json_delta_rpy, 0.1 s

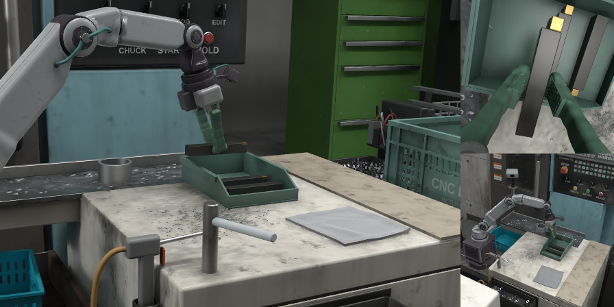R 542 136 894, 29 0 -96, -1 -100 0, 19. Camera -39 -1016 1169, 46 86 -22, 89 -46 3

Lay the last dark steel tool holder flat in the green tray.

{"arm": {"position": {"x": 10.1, "y": 7.7, "z": -2.7}, "grip": 0.00}}
